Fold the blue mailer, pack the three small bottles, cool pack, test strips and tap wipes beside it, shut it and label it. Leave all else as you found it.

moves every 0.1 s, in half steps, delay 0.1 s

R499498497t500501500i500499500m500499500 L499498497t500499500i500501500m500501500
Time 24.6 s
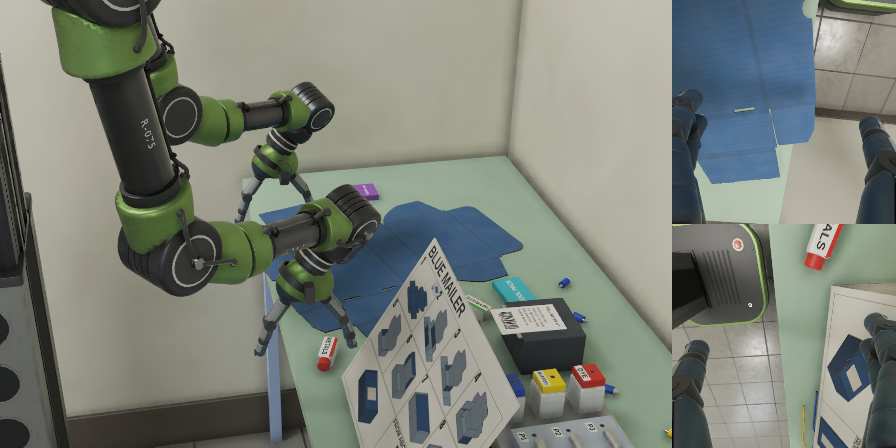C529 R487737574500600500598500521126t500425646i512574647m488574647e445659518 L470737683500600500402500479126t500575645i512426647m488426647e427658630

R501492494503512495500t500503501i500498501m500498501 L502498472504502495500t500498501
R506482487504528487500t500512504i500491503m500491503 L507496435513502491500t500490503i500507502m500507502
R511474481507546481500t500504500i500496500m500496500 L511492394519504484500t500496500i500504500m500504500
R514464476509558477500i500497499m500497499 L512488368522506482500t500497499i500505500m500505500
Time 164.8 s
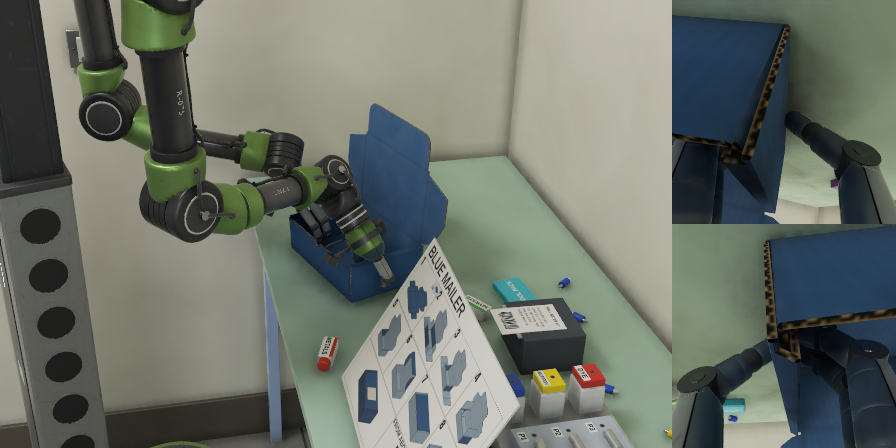C529 R521755651530592523450495586006t500490640i512513645m488512646e438682591 L490758703543590507458512590010t500510644i512483646m488483646e391682690

L479442497t500518501i500486500m500488500
L475420497496502498500t500510501i500494500m500494500
L477392498495502496500
R497500501501500498500 L487374496493504492500i500502500
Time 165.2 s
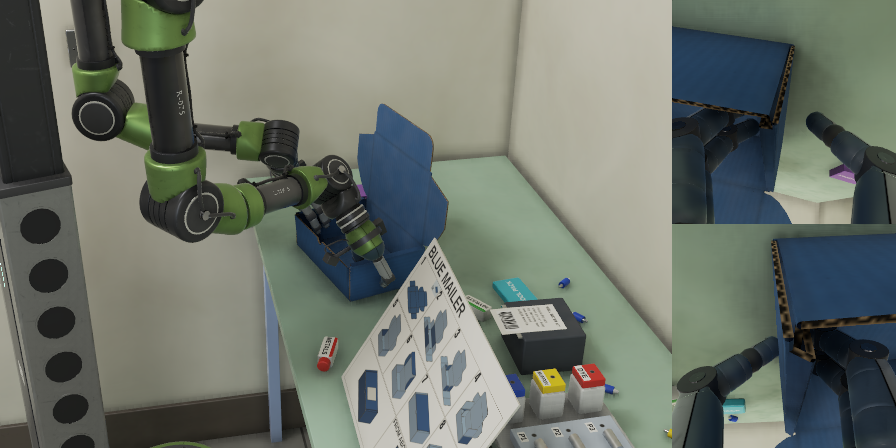C529 R521755651530592523450495587005t500490640i512513645m488511646e438682591 L488750703542590506459513590041t500528645i512470646m488471646e387682690

R495502506504498497500 L508378484489508490500
R493504510505498498500 L528396469483514490500t500496500i500503500m500503500
R496504509505498498500 L555424451477522489500i500504500m500504500
R497502505 L572446437472528489500t500492500i500508500m500508500
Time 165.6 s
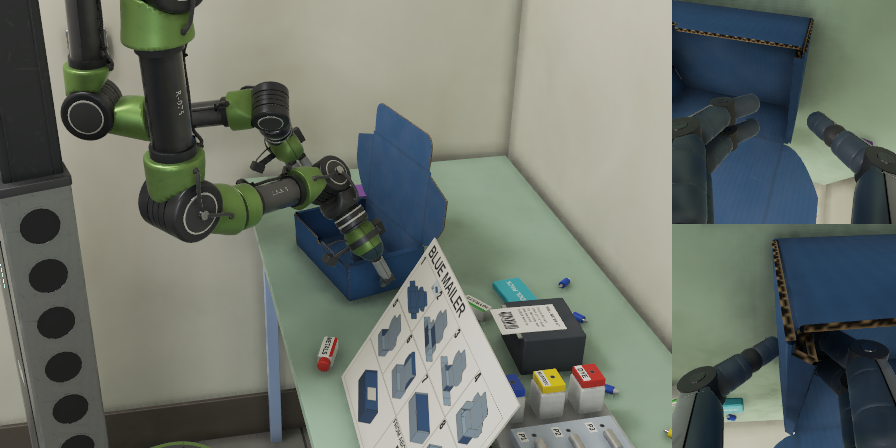C529 R520755652531592525449494586005t500490640i512513645m488511646e437682591 L489730699547588497465522591037t500527645i512473646m488473646e384682690

L587470424468534489500t500489500i500511500m500511500
R498498499501500498500 L598486416465536490500t500496500i500504500m500504500
L604504408462538491500t500495500i500504500m500504500
L607514403458538491500t500496500i500504500m500504500
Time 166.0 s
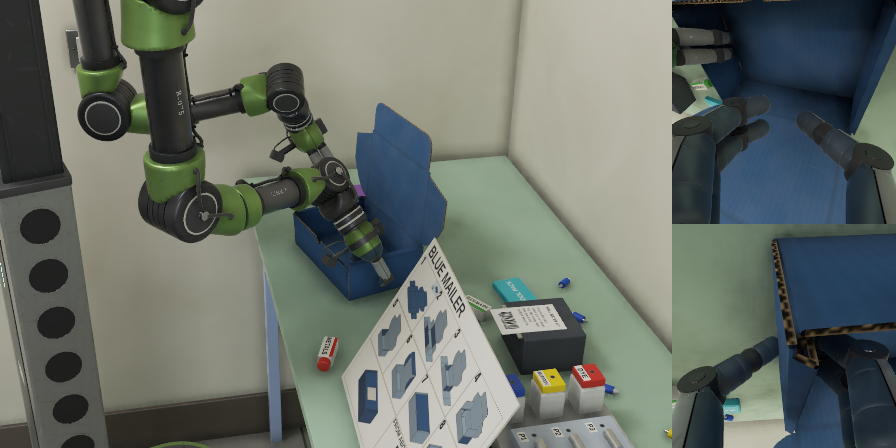C529 R520756652532591526449493586005t500490640i512513645m488511646e437682591 L504725687549583473483540590020t500519645i512481646m488481646e396682690

R498500499 L603522396455536492500
Rt500513495m500478489 L598526394454534494500t500495500i500504500m500504500
L590530390453528495500t500495500i500504500m500504500
L580534390453524500500t500495500i500504500m500504500
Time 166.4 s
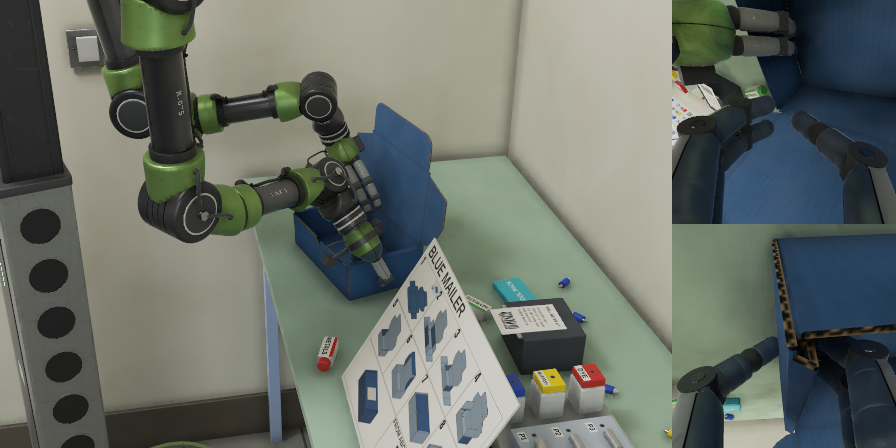C529 R520756652532591526449493586005t500490641i512513645m488511646e437682591 L520728669544571445502560580011t500513645i512485646m488485646e411680689

L565534396456518503500t500495500i500504500m500504500
R497500501t500510496i500488495m500483492 L550534409462514506500t500495500i500504500m500504500
R496500505t500503499i500496499m500494498 L530536437470512508500t500496500i500504500m500504500
R494500508t500499500i500501500m500501500 L515540465478512505500t500497500i500504500m500504500
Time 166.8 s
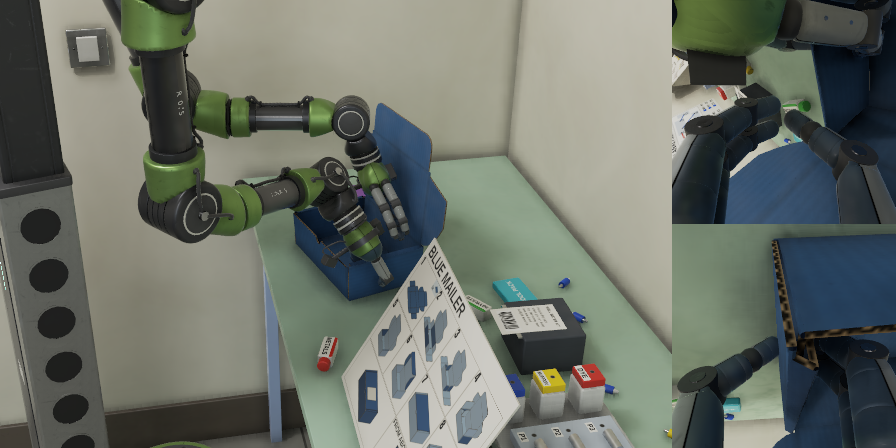C529 R520756652532591526449494586005t500489641i512513645m488511646e437682591 L531733653536556426508577563000t500507645i512490646m488490646e426675688

R494500508t500498500i500502500m500502500 L502540487486508502500i500505500m500504500
R495500506t500498500i500503499m500503499 L498536499489504499500i500505500m500504500
Rt500497500i500503499m500503499 L496530505495500502500t500494497i500504498m500504498
Rt500487502i500511500m500515499 L495532506499496506500t500487493i500511495m500511495
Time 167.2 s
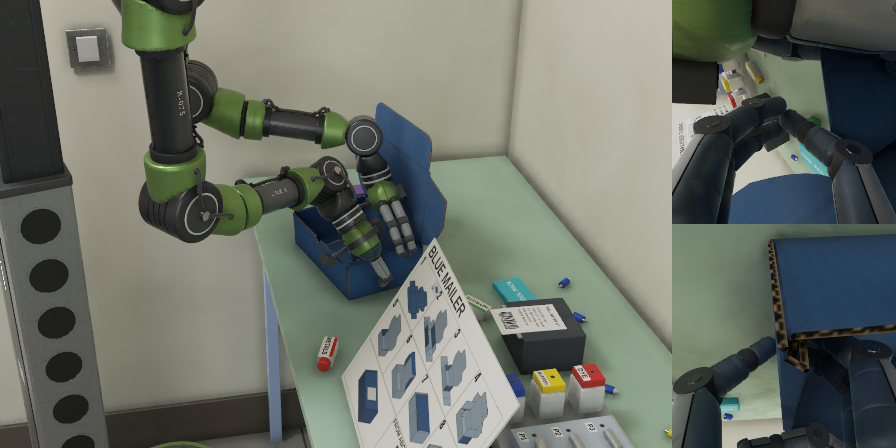C529 R520755653532591526449493586014t500485642i512517645m488515646e437682591 L532738650532550419510583555000t500502644i512494647m488493647e430673689

Rt500483504i500513501m500517500 L492536507505494509500t500484489i500517491m500517491
Rt500485503i500513501m500511500 L491538509508494511500t500483488i500521489m500521489
Rt500495502i500509501m500504500 L489538510508496511500t500488492i500519490m500520490
Rt500501501i500504501 L486538511508496511500i500518490
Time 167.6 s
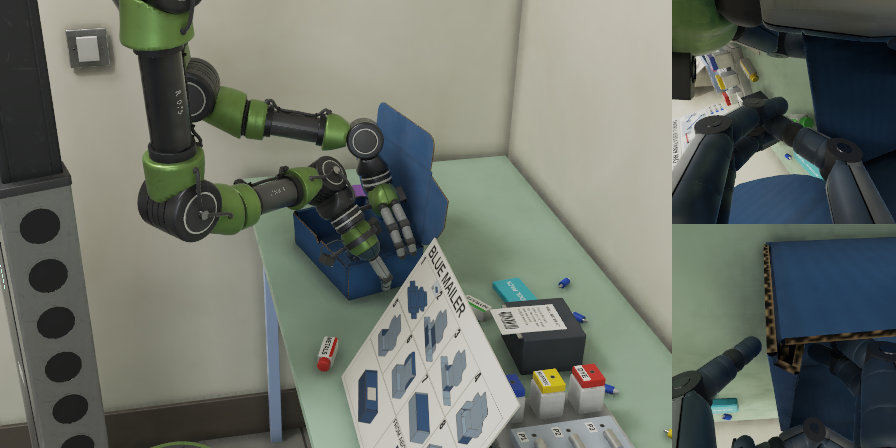C529 R520756653532591526449493586044t500469645i512530646m488529646e437682591 L533741651532554422506581558000t500489637i512496645m488496645e431672688

Ri500498500m500499500 L484538510506498510500t500496497i500516492m500516492
Ri500496500 L484536510505496509500t500499499i500513494m500513494
Ri500496500 L485536508t500502501i500512495m500512495
Rt500505500i500497500m500497500 L486536506498496508500
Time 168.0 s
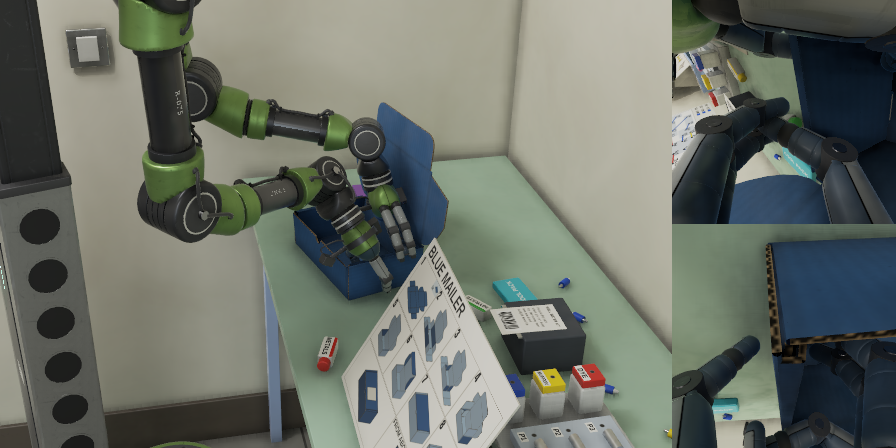C529 R519755653532591526449493586041t500471646i512530647m488528646e437682591 L532743652532558425502578562000t500487636i512495645m488495645e432672688

R503502499t500512500i500489500m500489501 L486534506497492505500t500504502i500511495m500512495
R504504495t500506500i500495500m500496501 L487534505496488503500t500508504i500509497m500509497
R506506492t500506500i500495500m500495500 L485534504497486501500
R507506490t500506500i500499500m500494500 L486534502498486499500
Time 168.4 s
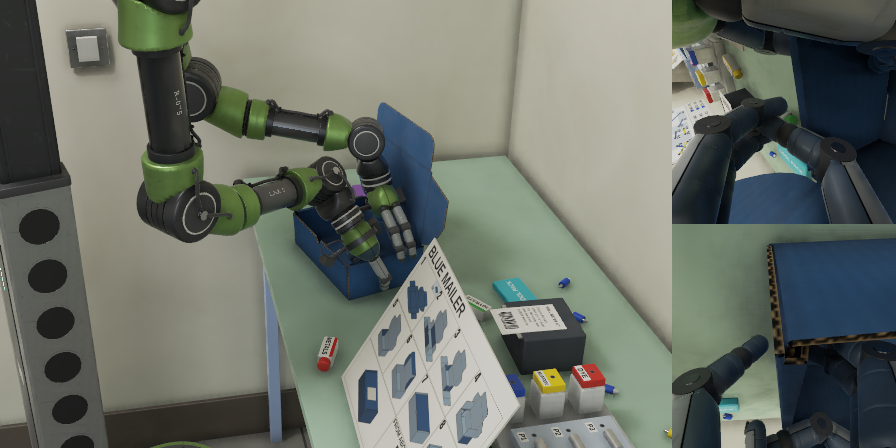C529 R520756653532591526449493586027t500479646i512525647m488522647e437682591 L533743653535559427498578563000t500487637i512494646m488494646e431673688

R507508490i500499500m500498500 L486532502498488499500t500510505i500508497m500508497
R508508488t500506499 L486530502497490501500
R508508488t500506500m500498499 L487520498498496504500
Rt500506500i500498499 L489506495497500505500t500508504i500509497m500509497
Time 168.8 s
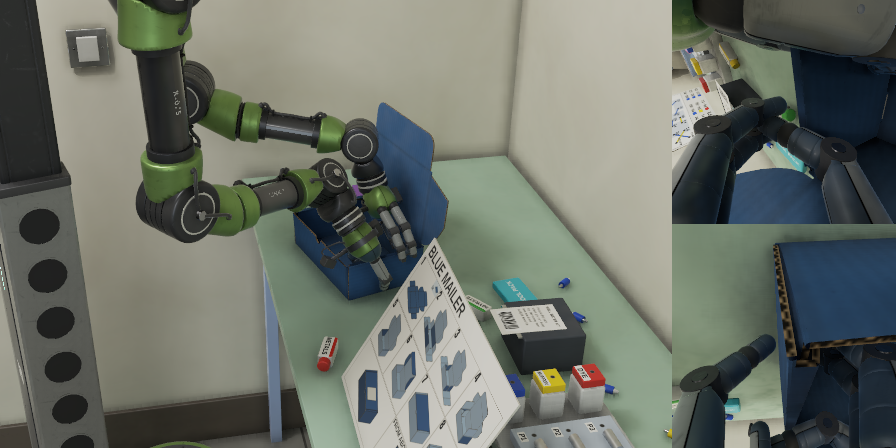C529 R520756652532591527449493586023t500486645i512528647m488524648e437682591 L533743653541559430496578563000t500488637i512494646m488494646e428674687

R506506492t500505500i500498499m500496499 L493492492497504505500t500506503i500510496m500510496
R505504494t500506500i500498499m500497499 L494482488497506507500t500504502i500510496m500510496
R503500495t500505498i500495499m500493498 L499480488t500503502i500508497
Rt500513493i500487497m500485496 L501480489497504505500t500501500i500508496m500509496
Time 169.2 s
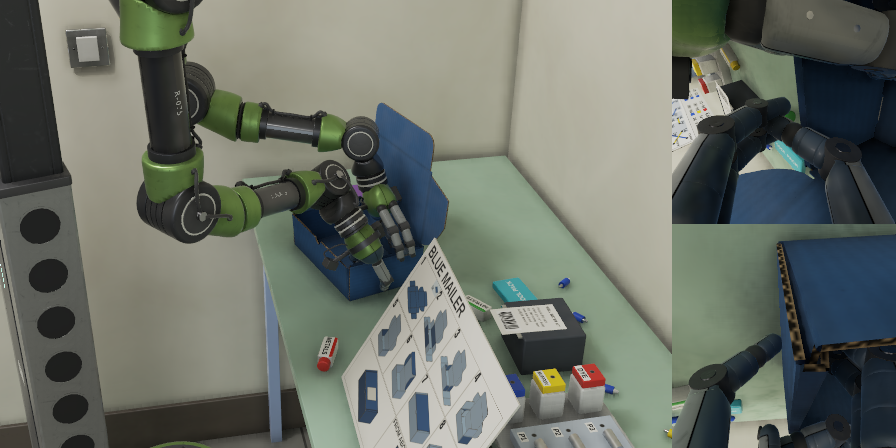C529 R521757651532591526449493586018t500492646i512528647m488525647e437683591 L532742652537560429494578562000t500492639i512498645m488498645e429674687

Rt500520486i500481494m500479492 Lm500507496
R497496501t500521486i500482494m500480492 L496492498498500504500
Rt500514493i500489497m500485495 Lt500495498i500511494m500511494
Rt500511496i500491498m500488497 L497498501499500502500t500492495i500514492m500514492
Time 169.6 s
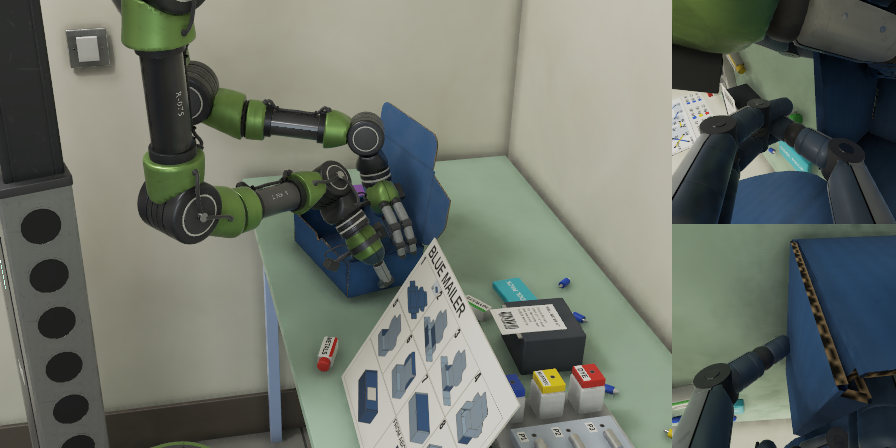C529 R521756651532591526449493586003t500498641i512520644m488518645e437682590 L532739651535560428493578562000t500493638i512498645m488499645e430673687

Rt500511495 Lt500492496i500513493m500513493
Rm500487496 Lt500495497i500510494m500511494
Rt500512493i500489496m500486495 Li500510494
Li500510495
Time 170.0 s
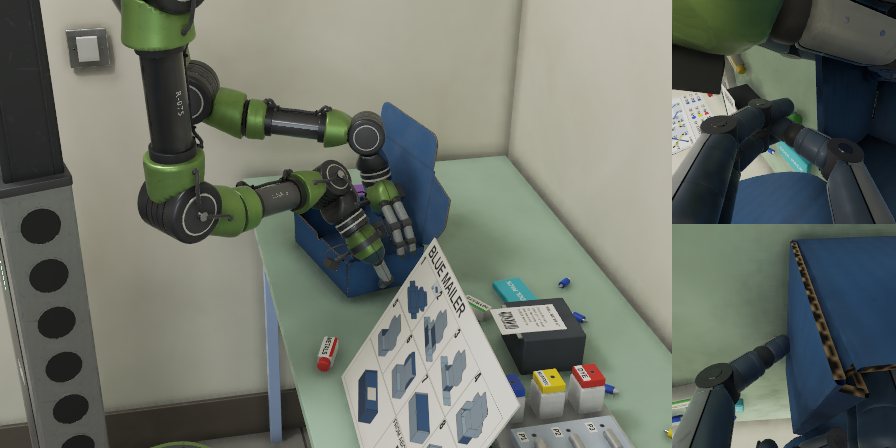C529 R522756651532591526449493586004t500498643i512520645m488518646e437682591 L532739651535560428493578562000t500493638i512499645m488499645e430673687

Lt500493496i500512493m500512493
Lt500492495m500513493
R496498500 L497500501t500492496
Lt500492495i500513493
Li500512493
Rt500512494i500488496 Lt500494496i500511494m500511494
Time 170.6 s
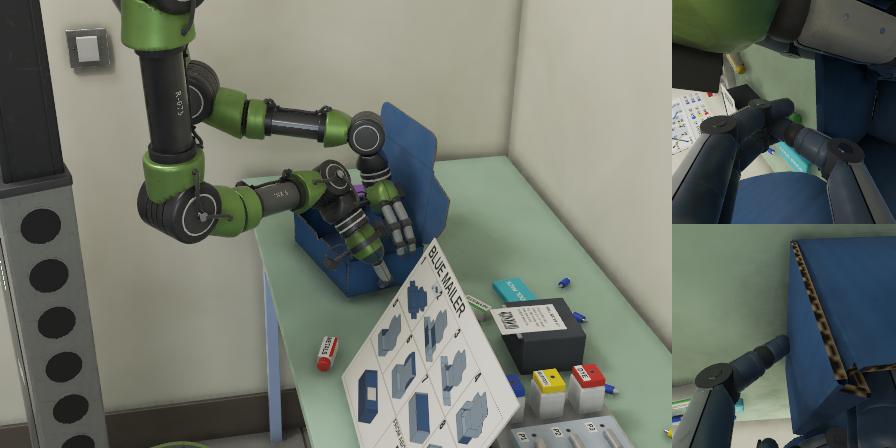C529 R521756651532591526449493586004t500498643i512520645m488518646e437682590 L532739651535560428493578562000t500493638i512500644m488500644e430673687

Lt500493496i500512494m500512494
L497498501t500492495i500513493m500513493
Lt500491495
Lt500493496i500512493m500512493
Li500511494m500512494
Lt500494497m500511494
hold
Li500510494
Rt500511495 Li500510495m500510495
Lt500494497
hold
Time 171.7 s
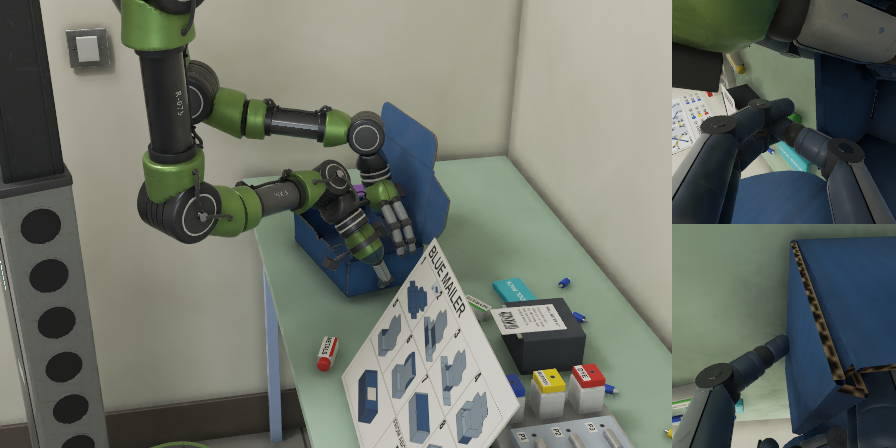C529 R521756651532591526449493586004t500498643i512519645m488518646e437682590 L532739651535560428493578562000t500493638i512499645m488499645e430673687

Lt500496498i500508495m500509495
Lt500497499i500508496m500508496
hold
Lm500509495
Lt500498499i500507496m500507496
Lt500498500
Ri500487495 Lt500498499m500508496
Lt500497499i500508496
hold
hold
Lt500498499
hold
hold
Lt500497498m500509495
Lt500496498i500509495
Lt500495498i500510495m500510495
Lt500493497i500511494m500511494
Lt500495498i500510495m500510495
Lt500498499i500507496m500508496
Lt500499500i500506497m500506497
hold
Lt500498499i500508496m500508496
Rt500510495i500486494m500487496 Li500507496
hold
Lt500497499i500508496
Lt500496498i500509495m500509495
hold
Lt500497499i500508496
Lt500496498i500509495
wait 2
Lm500509495
hold
R495500502500502500500 L495504502501502498500
R489502508502508501500 L491512509500510496500m500510495
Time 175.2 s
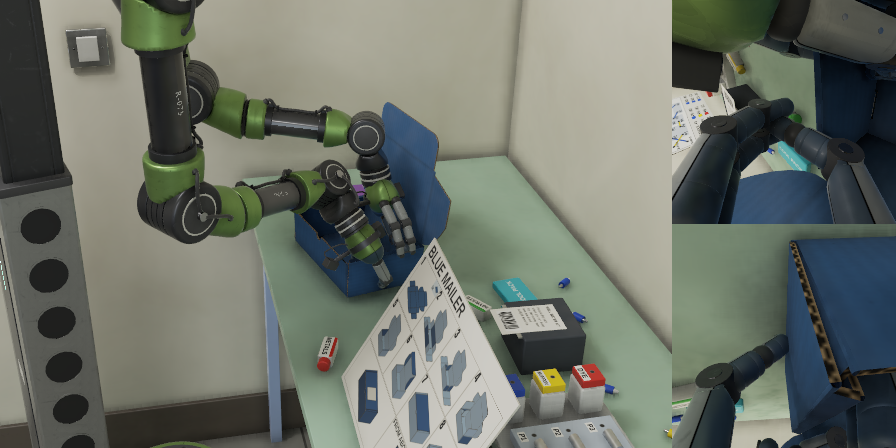C529 R521756651532591526449493586004t500497643i512519645m488518646e437682590 L532739651535560428493578562000t500493639i512499645m488499645e430673687

R488502512502512501500 L487522514498514495500t500495498
R490502511500512500500 L489524513499512493500
R494502508 L491526509499508493500t500497499i500508496m500508496
R496500505498504499500 L492530507499502493500t500502501i500506497m500506497
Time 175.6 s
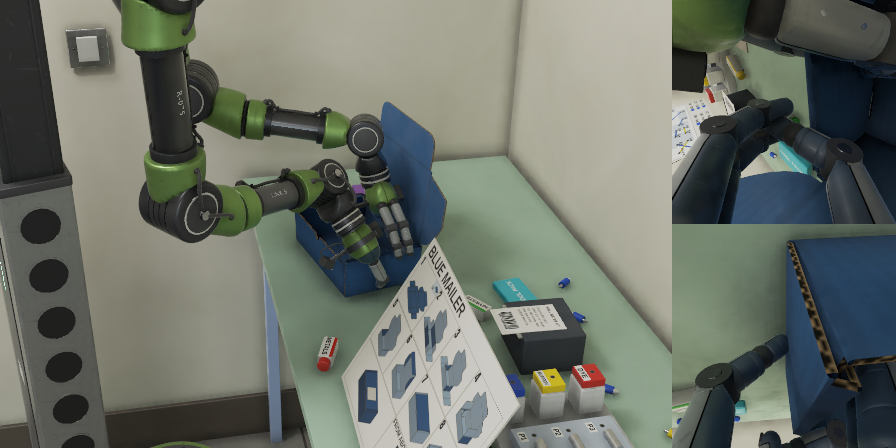C529 R520757652533591524454493589004t500497644i512519645m488517646e438682592 L531741653532559426499579562000t500491638i512498645m488498645e430673688

R498500504t500506498i500493497m500493498 L493530505t500505503i500505498m500505498
Rt500501500i500499500m500499500 L494532504499498497500t500505503m500507497
R499500502t500499500i500502500m500502500 L494534504498498499500t500504502i500508496m500508496
L494534504498496499500t500506504i500508497m500508497
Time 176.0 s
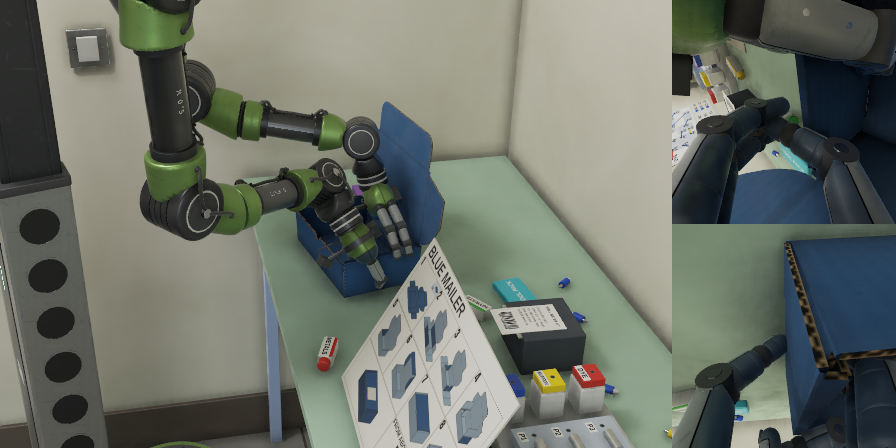C529 R519757652534591523455494589006t500495645i512519645m488518647e438682592 L531742654535558426502578562000t500489637i512495646m488496646e429673688

Lt500506504
R502502501t500501499 L493532501500498500500t500507503m500509496
Ri500499500m500498500 L493532501t500515507i500503499m500503499
Rt500502499i500496500m500496500 L493532501497500501500
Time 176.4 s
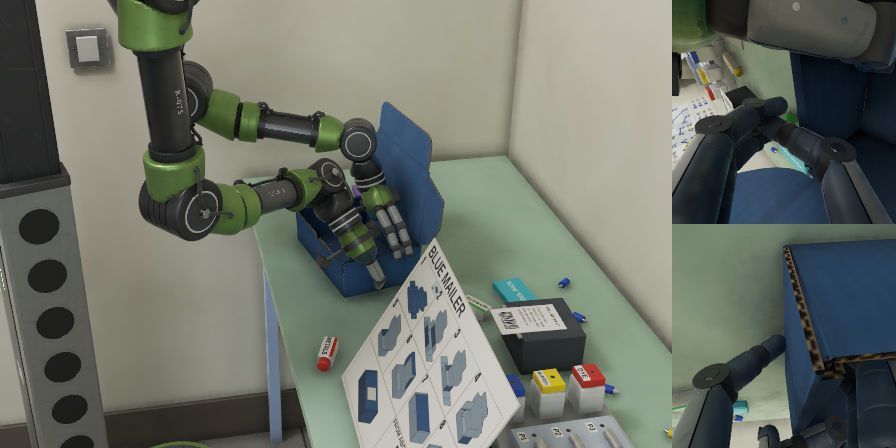C529 R519757652534591524455494589009t500494645i512520645m488519647e438682592 L531743654537558428501578563000t500487637i512494646m488494646e428674688

R504502502t500502499i500494500m500495500 L492532503497500501500t500510505i500508497m500508497
Lt500508504i500511496m500511496
Ri500494499m500496499
R504502502t500503498i500494499m500496499 Li500510496m500510496
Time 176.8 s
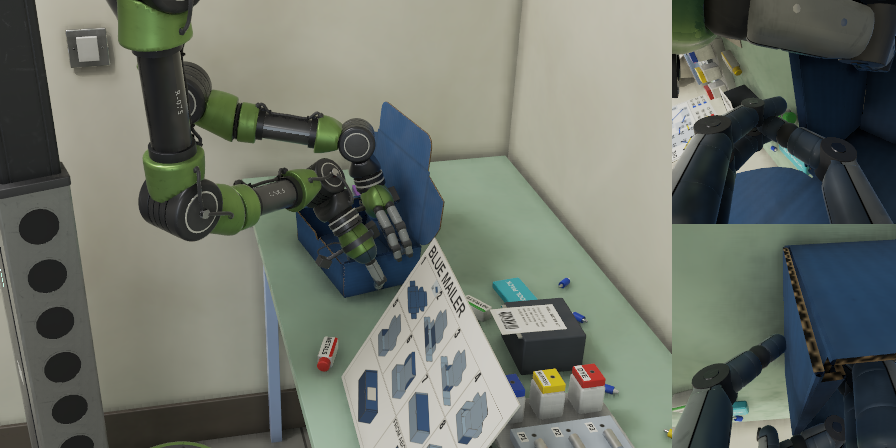C529 R519757652534591524455494589006t500494644i512517645m488517647e438682592 L531743654538558428502577564000t500487637i512494646m488494646e427674688

Rm500495498 Lt500510505i500508497m500508497
Ri500493498
Ri500493498m500495498 Lt500509505m500509497
Rt500504498i500492498
Rm500495498 Lt500510505m500508497
Rt500505498i500492497m500494498 Lt500512506i500506498m500507498
Ri500491497
hold
Rt500506498i500491497 Lm500506498
Lt500513506i500506498
Ri500490496m500493498
Rt500507497 Lt500512506m500507498
Ri500489496 Lt500511505i500508497m500508497
hold
Rm500493498
Rt500508497 Lt500509504i500509496m500510496
Ri500488495m500492497 Lt500508504i500510496m500511496
Rt500508496 Lt500506503i500511495m500512495
Ri500487495 Lt500505503i500512496m500512495
Rt500509496 Lt500506503i500511496
Lt500507504i500510496m500511496
Rt500509496i500486494m500492497 Lt500511506i500507498m500507498
Rm500491497
Lt500512506i500506498m500506498
Rt500510496 Lt500515508i500504499m500504499
Ri500485494
Rt500510495
Lt500517508i500502499m500502499
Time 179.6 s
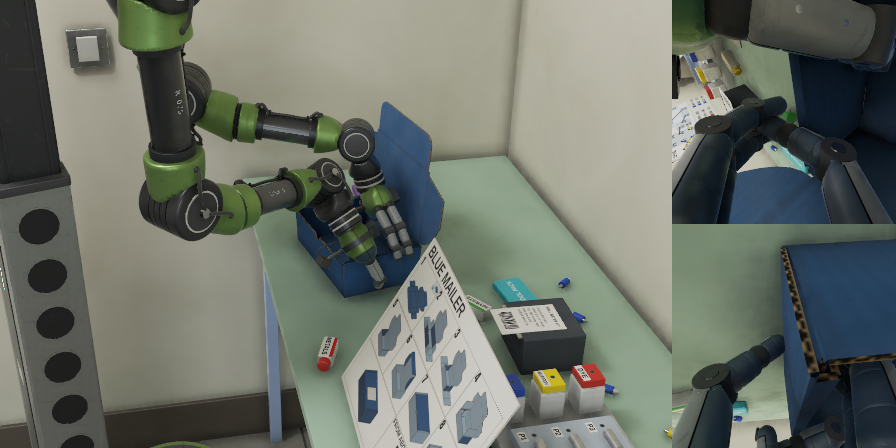C529 R519757653534591524455493589004t500494644i512515645m488515646e438682592 L531743654538558428502577563000t500487637i512494647m488494647e427674688

Ri500484493 Lt500518509i500501500m500502500
Rt500511495m500490496 Lt500517508i500503499m500503499
Lt500514507i500505498m500506498
Rt500511494 Lt500515507i500505498m500505498
Ri500483492 Lt500513507i500506498m500506498
Lt500512506i500507498m500508498
Rt500512494m500490496
Ri500483492 Lt500514507i500506498m500506498
Lt500517508i500502499m500503499
Ri500482492 Lm500502499
Lt500515507i500504499m500505498
Rt500513494m500489496 Lt500511506i500508498m500508497
Lt500510505i500510497m500510496
Ri500481492 Lt500512506i500508497m500508497
Lt500514507i500505498m500505498
Lm500505498
Rt500514493i500481491 Lt500513506i500506498m500507498
Lt500511505i500508497m500509497
Ri500480491 Lt500510505i500509497
Lm500509496
hold
Rt500515493 Lm500509497
Lm500509497
Ri500479490
Rm500488495 Lt500511506i500508497m500508497
Rt500515492 Li500507497
Lm500507497
Lt500512506
Rt500516492i500478490 Lt500510505i500508497m500508497
Lt500509505i500510497m500510497
Lt500508504i500510496m500510496
Ri500478489 Lt500510505i500508497m500509497
Ri500477489 Lt500513507i500505498m500506498
Rt500516491 Lt500512507i500507498m500507498
Rm500487495 Lt500512506
Lt500514507i500505498m500505498
Rt500517491 Lt500517508i500502499m500503499
Ri500476489 Lt500516508i500503499m500504499
Ri500476488 Lt500512506i500507497m500507497
Lm500508497
Li500508497
Lt500509505i500510497m500510496
hold
Ri500475488 Lt500510506i500508497m500509497
Lt500513507i500506498m500506498
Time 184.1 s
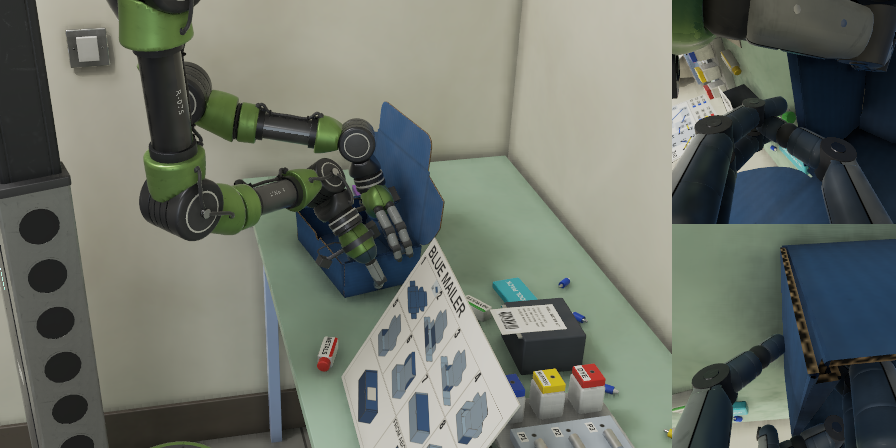C529 R519757653534591524455493589003t500494644i512515645m488515646e438682592 L531743654538558428502577563000t500487636i512493647m488493647e427674688

Rt500518490 Lt500515508i500504499m500505499
Ri500475487 Lt500516508i500503499m500503499
Rm500486494 Lt500517508i500503499m500503499
Li500502499m500503499
Ri500474487 Lt500515508i500505499m500505499
Lt500513507i500507498m500507498
Li500506498
Lt500518509i500502500m500502500
hold
hold
Rt500519489i500473486 Lt500518509i500502499
hold
hold
hold
hold
hold
Rm500485494
Ri500472485
Rt500520489
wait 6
Rt500520488i500471484
hold
hold
Rt500521488
hold
hold
hold
Ri500470484
hold
Rm500484494
Ri500470483
hold
hold
hold
Rt500522488
hold
Ri500469483
Rt500522487
Rt500523487i500468482m500483493
R501500498t500513490i500475485m500490494 L490524502498498504500
R497498496502498501500t500511491i500471485m500485494 L488512506503496508500
R495498496504496500500t500502493i500479488m500494495 L488500506505492509500
R495496496507496499500t500501495i500479489m500493496 L489486504507490508500m500502499
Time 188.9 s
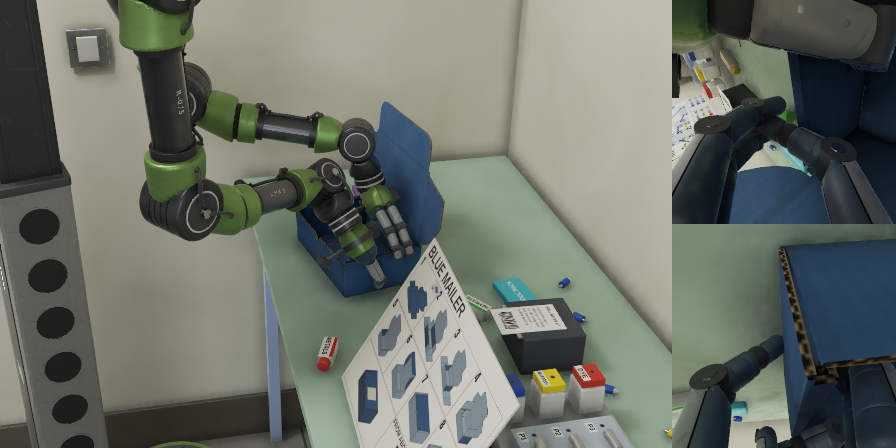C529 R519757653534591524455493589004t500492643i512513644m488513645e438682592 L531743655538560430499576565000t500488637i512494647m488494647e427675688

R495494496510494498500t500497496i500489492m500501497 L492466503507488503500i500501500
R494490495512496497500t500493499i500498497m500509500 L493444501506488501500t500513506i500501500m500501499
R490482493t500491500i500504499m500513501 L483434512504484500500t500513506i500499500m500499500
R487470494503500499500t500490502i500509502m500514503 L465436527501480503500i500499500m500499500
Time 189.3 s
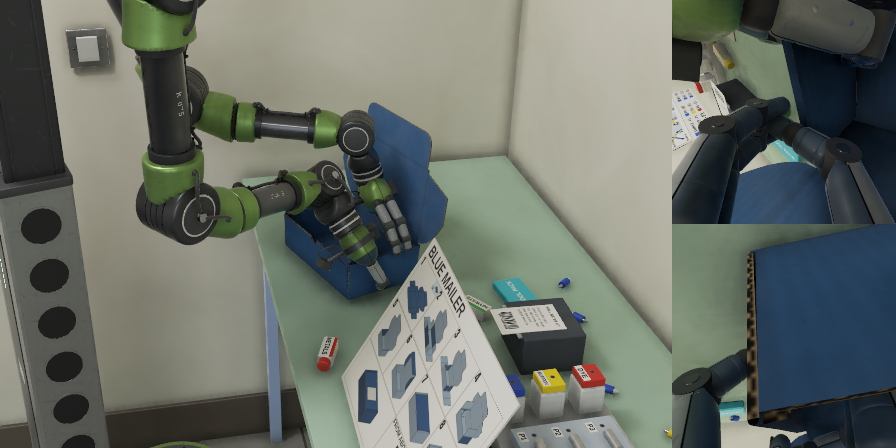C529 R519756652534589530453489587011t500483641i512507640m488515643e435682588 L530738656541564435493574567000t500492639i512497646m488497646e422676687

R484448492499504502500t500491503i500514504m500510503 L445444549499474506500t500520507i500492500m500492500
R481426489498508504500t500493504i500516506 L426454567497468510500t500516507i500496500m500497500
R481402489505516503500t500495503i500512505 L409462578497462512500t500522507i500489501m500489501
R484382488513522500500i500508503 L395468585497460512500t500517508i500495502m500495502
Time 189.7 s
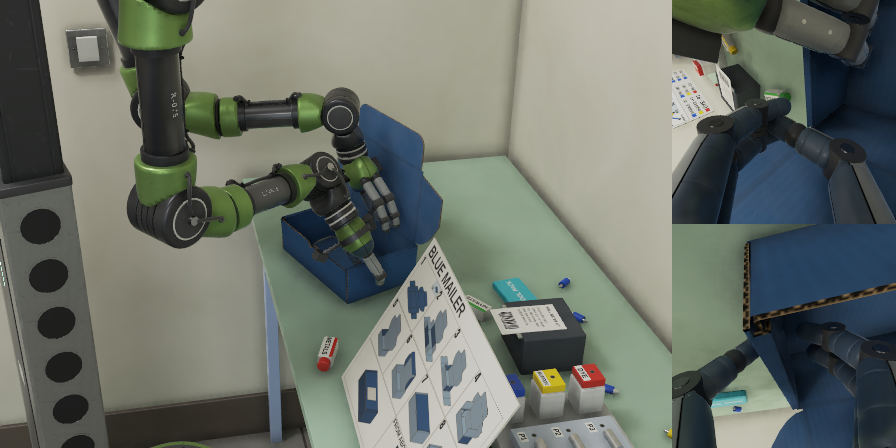C529 R517748651534589530455488589035t500473644i512523645m488527646e432682585 L522729664548565441480573565000t500494638i512497645m488497645e410680689

R477382482523530502500 L384474589497458512500t500523508i500487502m500487502
R464394474530536508500 L374480591496456513500t500518508i500493502m500493502
R447418462533542514500 L370486591498456514500t500524508i500485502m500485502
R432440452535546519500 L366492589498454514500t500508503i500496501m500496501
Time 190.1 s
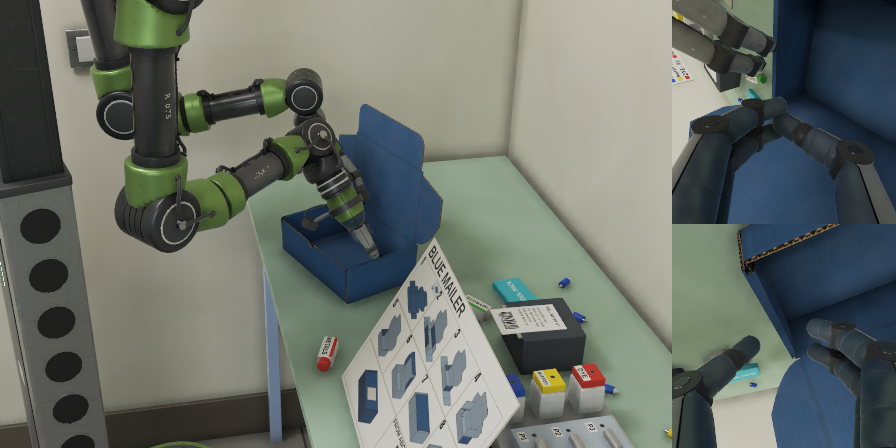C529 R513729648537586535471475592040t500471645i512528646m488527646e427681580 L504725678556568452461572557002t500510644i512490646m488490646e391682690

R421462442535548524500 L365496584499456515500t500509501i500491500m500491500
R410478437536550526500 L362498580501456516500t500502500i500498500m500498500
R408492434534550527500 L364502577505458518500t500507500i500493500m500493500
R408500434531550528500 L365504573506460520500t500502500i500498500m500498500
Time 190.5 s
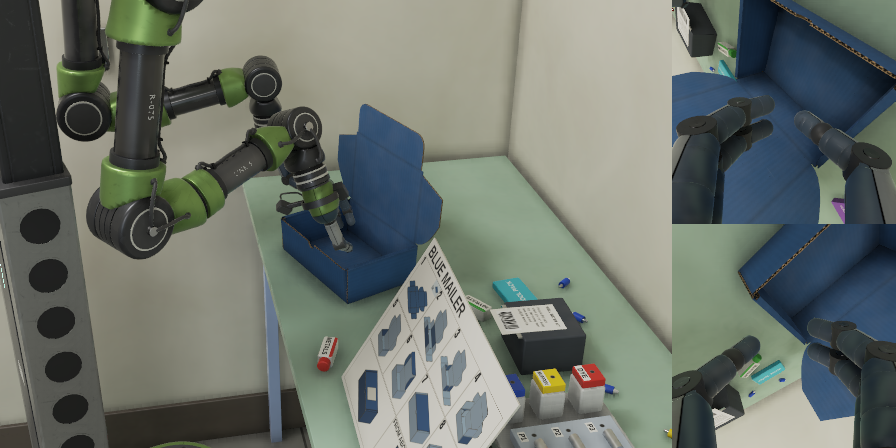C529 R500723639537583542500455589040t500471645i512528646m488527646e416678571 L482724692560573466442568545018t500518645i512483646m488483647e373681687

R412506438526548528500 L367506569509464522500t500506500i500494500m500494500
R417510442523546526500 L371506567513466524500t500502500i500498500m500498500
R429510453519542525500 L374506564519470525500t500506500i500494500m500494500
R440508463516538521500 L378504561525472527500t500502500i500498500m500498500
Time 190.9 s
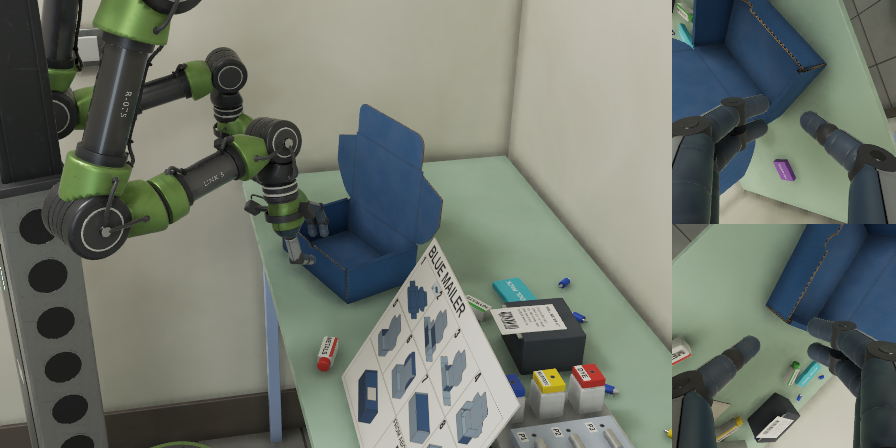C529 R486724629536582544530445578040t500471645i512528646m488527646e403672564 L461725704556581482427559535028t500523645i512478647m488478647e360677680

R456506472515532516500 L386500558528476529500t500505500i500494500m500494500
R466506479512526512500 L391498556529478532500i500496500
R478506485507518508500 L417496544524484525500
R488504492505510504500 L449498527
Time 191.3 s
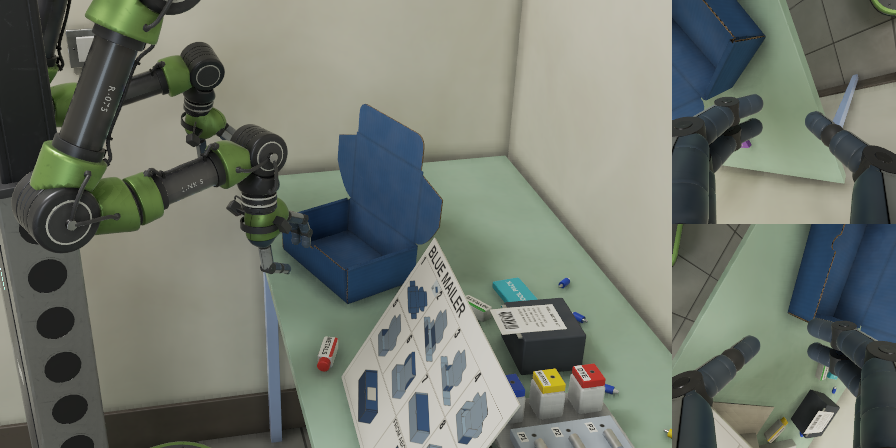C529 R479725624537582544548443566040t500471645i512528646m488527646e396668562 L442725714544590501415542531038t500528645i512473647m488473647e353674675

L479500512507496508500
hold
hold
hold
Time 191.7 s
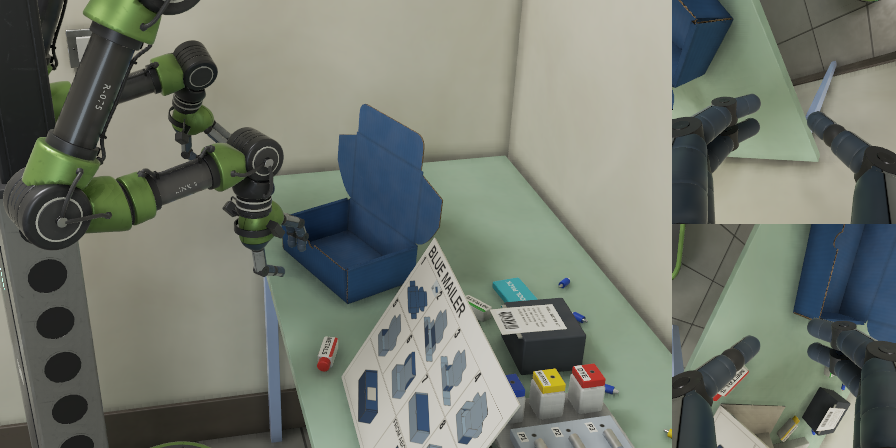C529 R478725623537582544551442564040t500471645i512528646m488527646e395668562 L438725716540592507412536530040t500529645i512472647m488472647e352673675

hold
hold
L500502500
R503500499 L503502499
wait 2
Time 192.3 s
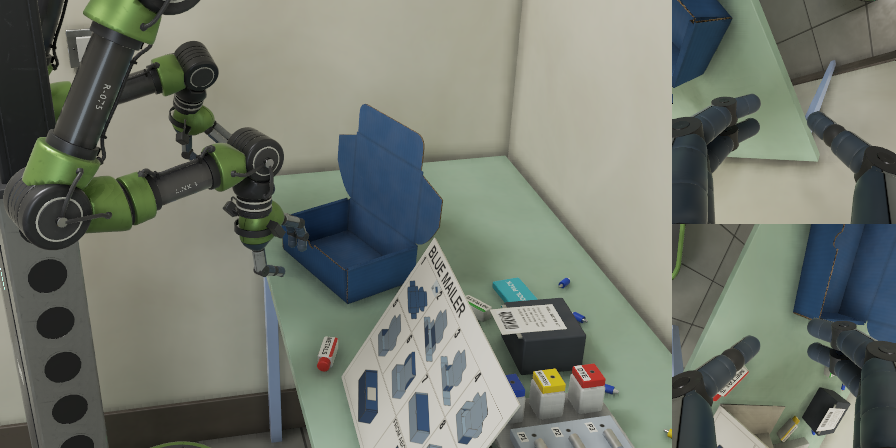C529 R478725623537582544551442564040t500471645i512528646m488527646e395668562 L438725716540592507412536531040t500529645i512472647m488472647e352674675

hold
hold
B505499500
B517496500
B532492500
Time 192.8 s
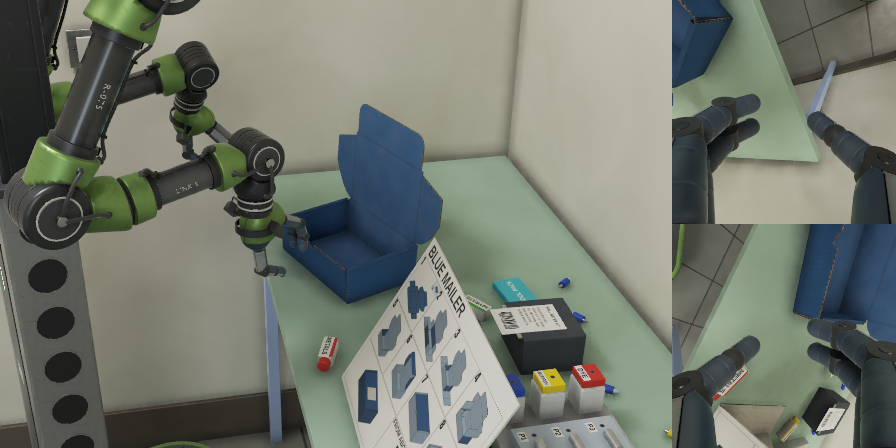C529 R479725623538582544551442564040t500471645i512528646m488527646e398668563 L439725716540591507412536531040t500529645i512472647m488472647e355674676

B544489500
B552487499
B554486499
B551487500
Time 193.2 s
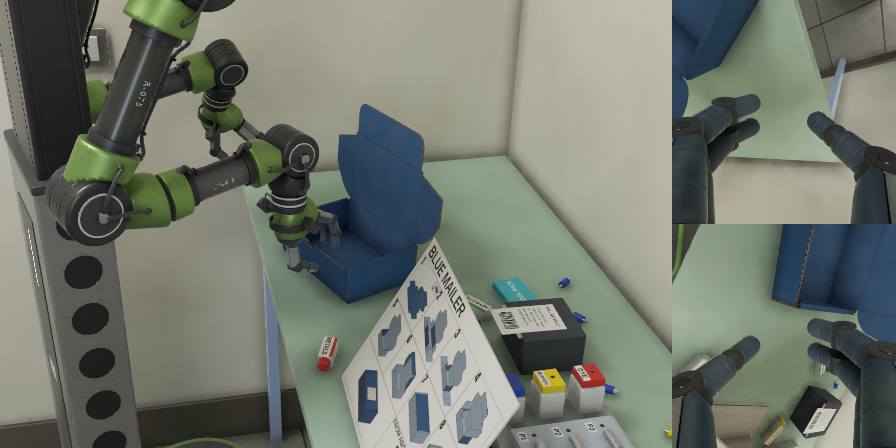C529 R500726628537582544551442564040t500471645i512528646m488527646e419668568 L460725721540592507412536531040t500529645i512472647m488472647e377674680

B542490500
B528493500
R487496498 B513497500
hold
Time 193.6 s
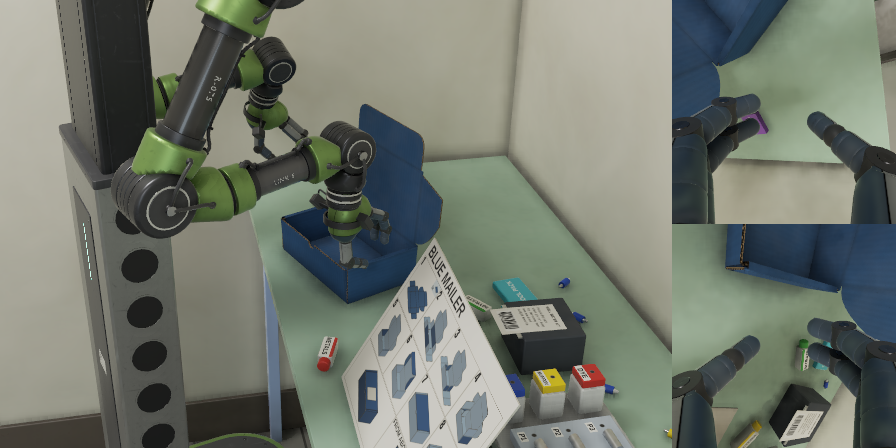C529 R517726631537582544551443564040t500471645i512528646m488527646e431667570 L477726724539592507412535531040t500529645i512472647m488472647e389673682

hold
hold
hold
hold
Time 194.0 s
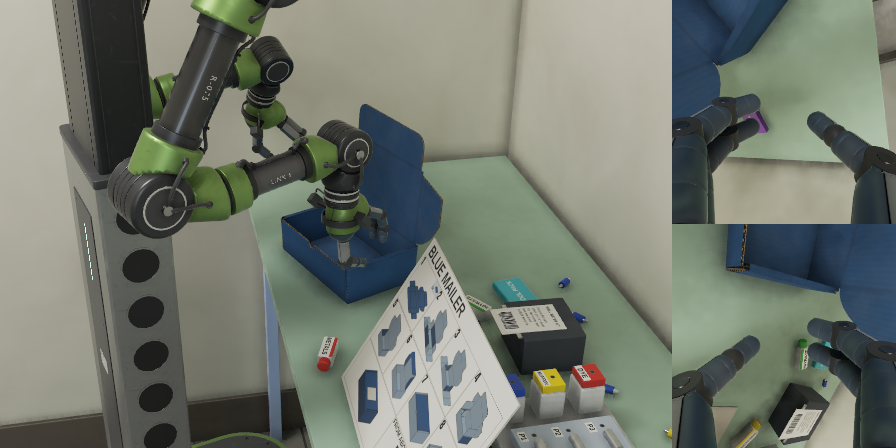C529 R514725630538582544551442564040t500471645i512528646m488527646e431668570 L475725723540591507412536531040t500529645i512472647m488472647e389674683

hold
L500500500
hold
hold
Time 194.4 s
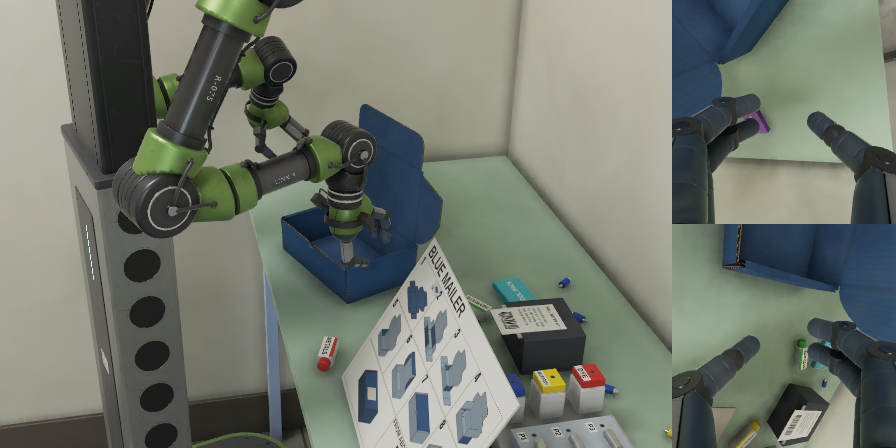C529 R516726631537582544551443564040t500471645i512528646m488527646e432668570 L476725724539592507412536531040t500529645i512472647m488472647e390674683

hold
hold
hold
R500498500 L500498500
